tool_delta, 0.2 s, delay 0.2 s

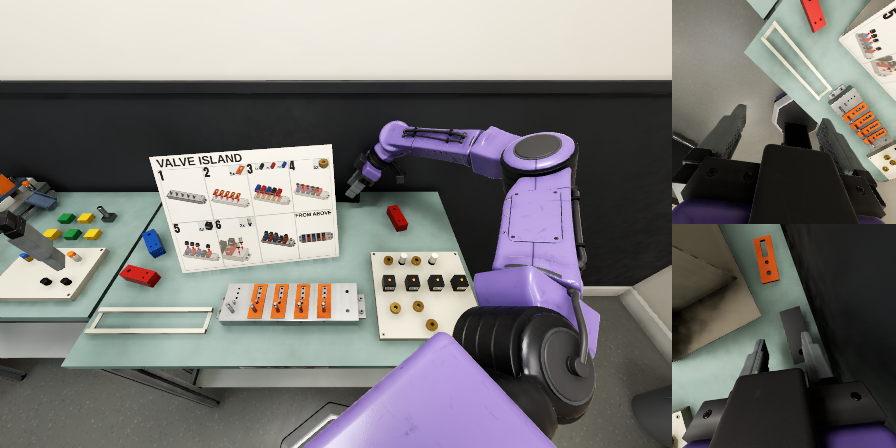R 51 537 625, -51 86 8, 16 0 99, 44. L -447 311 177, 0 100 0, 83 0 56, 94. Base. Head -34 49. Camera 606, 0 75 66, 100 0 0

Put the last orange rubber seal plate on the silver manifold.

R517502513502502496500 L500500500500500500500 B500500500 E501500
